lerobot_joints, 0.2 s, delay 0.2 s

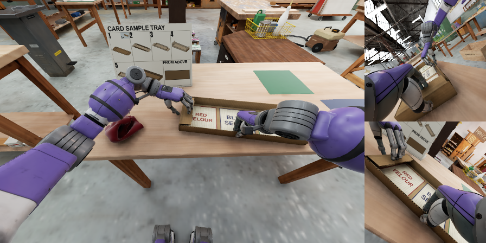R joints 86 68 -74 134 40 -71 66, 440 -202 872, -4 0 -100, 100 8 -4, 0, tips 15 39 124, 20 52 125, 4 51 125, -13 48 122. L joints 76 25 -41 76 102 -76 -68, 529 16 889, -4 -41 -91, 9 90 -42, 37, tips 14 -21 124, 21 -73 125, 4 -73 125, -13 -73 122. Torso joints 401. Base. Camera 171 4 1274, 62 3 -78, 4 -100 0
{"right_j1.pos": 85.5, "right_j2.pos": 68.1, "right_j3.pos": -73.7, "right_j4.pos": 133.6, "right_j5.pos": 40.1, "right_j6.pos": -71.3, "right_j7.pos": 65.7, "right_grip.pos": 0, "right_thumb_x.pos": 14.9, "right_thumb_y.pos": 39.3, "right_thumb_z.pos": 123.8, "right_index_x.pos": 20.2, "right_index_y.pos": 52.0, "right_index_z.pos": 125.1, "right_middle_x.pos": 4.3, "right_middle_y.pos": 51.3, "right_middle_z.pos": 125.0, "right_ring_x.pos": -12.6, "right_ring_y.pos": 47.5, "right_ring_z.pos": 122.1, "left_j1.pos": 76.0, "left_j2.pos": 25.3, "left_j3.pos": -41.0, "left_j4.pos": 76.0, "left_j5.pos": 102.1, "left_j6.pos": -75.9, "left_j7.pos": -68.0, "left_grip.pos": 39, "left_thumb_x.pos": 14.5, "left_thumb_y.pos": -21.0, "left_thumb_z.pos": 124.1, "left_index_x.pos": 21.2, "left_index_y.pos": -73.0, "left_index_z.pos": 125.3, "left_middle_x.pos": 4.4, "left_middle_y.pos": -73.4, "left_middle_z.pos": 125.2, "left_ring_x.pos": -12.7, "left_ring_y.pos": -72.5, "left_ring_z.pos": 121.6, "t1.pos": 401.1, "forward.pos": 0.0, "left.pos": 0.0, "turn_left.pos": 0.0}

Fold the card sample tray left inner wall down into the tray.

{"right_j1.pos": 85.2, "right_j2.pos": 68.0, "right_j3.pos": -74.0, "right_j4.pos": 133.3, "right_j5.pos": 40.1, "right_j6.pos": -71.0, "right_j7.pos": 65.5, "right_grip.pos": 0, "right_thumb_x.pos": 13.0, "right_thumb_y.pos": 67.5, "right_thumb_z.pos": 110.7, "right_index_x.pos": 19.2, "right_index_y.pos": 28.9, "right_index_z.pos": 112.8, "right_middle_x.pos": 4.4, "right_middle_y.pos": 49.9, "right_middle_z.pos": 124.5, "right_ring_x.pos": -11.9, "right_ring_y.pos": 46.3, "right_ring_z.pos": 121.7, "left_j1.pos": 78.3, "left_j2.pos": 24.8, "left_j3.pos": -44.1, "left_j4.pos": 77.2, "left_j5.pos": 97.8, "left_j6.pos": -76.1, "left_j7.pos": -63.8, "left_grip.pos": 34, "left_thumb_x.pos": 14.6, "left_thumb_y.pos": -22.1, "left_thumb_z.pos": 124.1, "left_index_x.pos": 21.1, "left_index_y.pos": -71.4, "left_index_z.pos": 125.3, "left_middle_x.pos": 3.5, "left_middle_y.pos": -73.2, "left_middle_z.pos": 125.3, "left_ring_x.pos": -12.7, "left_ring_y.pos": -68.5, "left_ring_z.pos": 121.6, "t1.pos": 400.8, "forward.pos": 0.0, "left.pos": -0.2, "turn_left.pos": 0.0}
